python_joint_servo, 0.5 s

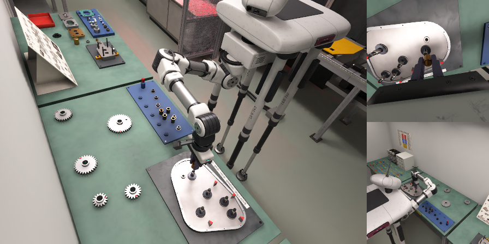R joints 14 110 -87 100 -70 90 -87, 630 308 94, 0 -2 -100, -11 -99 2, 19. Torso joints 575. Base. Camera 1008 650 832, -44 -53 -72, -84 53 13
arm.servo_j([0.238, 1.914, -1.519, 1.748, -1.227, 1.576, -1.512])
arm.gripper.move(0.019)
torso.move(0.575)
base.move(0.000, 0.000, 0.000)

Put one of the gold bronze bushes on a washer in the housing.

arm.servo_j([0.221, 1.905, -1.533, 1.739, -1.239, 1.564, -1.502])
arm.gripper.move(0.000)
